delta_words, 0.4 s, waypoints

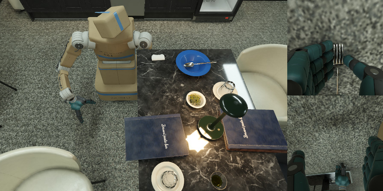R -470 1348 645, 30 95 -8, 22 1 97, 156, tips 0 -96 181, 43 93 184, 14 93 184, -14 93 184, -43 93 184. L 19 1603 602, 1 100 1, -93 0 37, 25, tips 0 35 181, 43 -16 184, 14 -16 184, -14 -16 184, -43 -16 184. Camera 1630, 2 86 51, 100 -2 0

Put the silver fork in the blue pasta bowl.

R right 0t500500500i500500500m500500500r500500500l500500500 L left 2 down 2 away 2 tipaway 0 close 25t500479493i500510496m500510496r500510496l500510496
